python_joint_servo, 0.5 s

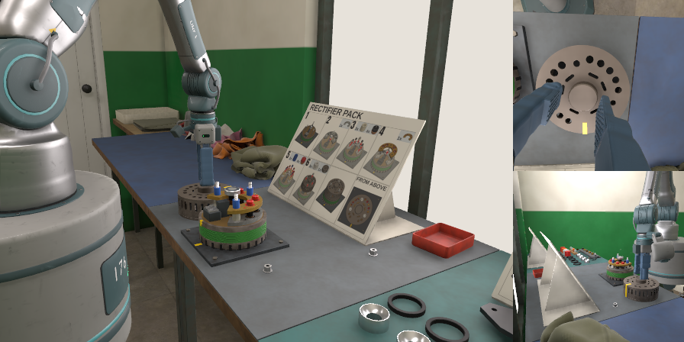R joints -57 39 114 4 25 46, 302 423 89, 0 4 -100, -12 99 5, 51. Torso joints 255. Camera 328 -632 399, 10 96 -27, 99 -11 0
arm.servo_j([-0.987, 0.674, 1.991, 0.065, 0.439, 0.807])
arm.gripper.move(0.051)
torso.move(0.255)

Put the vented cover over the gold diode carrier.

arm.servo_j([-0.984, 0.690, 1.991, 0.086, 0.428, 0.785])
